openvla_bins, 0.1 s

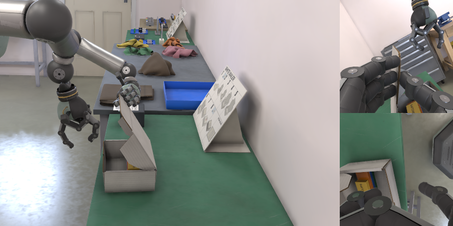R -273 87 1358, 19 90 39, -98 20 4, 48, tips 0 -28 137, 23 -39 43, 0 38 147, -23 -40 40. L -165 -49 1594, -3 21 -98, -86 50 13, 0, tips 0 10 145, 23 -4 146, 0 -5 146, -23 -4 146. Base. Camera 758, 4 -94 -35

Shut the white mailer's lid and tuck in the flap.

127 128 125 132 137 133 96 128 128 128 128 128 128 128 128 128 128 128 128 128 128 128 128 128 128 0 128 128 128 128 128 128 128 128 128 128 128 128 128 128 128
